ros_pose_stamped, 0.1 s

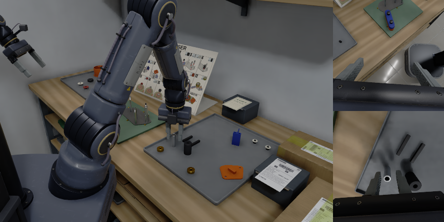R 315 -414 49, 0 0 -100, -25 -97 0, 32. L 538 172 225, -2 -57 -82, -100 4 0, 110. Base. Camera -522 -411 607, 88 3 -47, 3 -100 0
right_pose: {position: {x: 0.3146, y: -0.4136, z: 0.0494}, orientation: {x: -0.992, y: 0.126, z: 0.001, w: 0.000}}
right_gripper: {position: 0.0325}
left_pose: {position: {x: 0.5380, y: 0.1718, z: 0.2251}, orientation: {x: 0.662, y: -0.686, z: 0.209, w: 0.217}}
left_gripper: {position: 0.1100}
base: {forward: 0.0000, left: 0.0000, turn_left: 0.000}

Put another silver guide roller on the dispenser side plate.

right_pose: {position: {x: 0.3154, y: -0.4117, z: 0.0493}, orientation: {x: -0.992, y: 0.126, z: 0.001, w: 0.000}}
right_gripper: {position: 0.0255}
base: {forward: 0.0000, left: 0.0000, turn_left: 0.001}
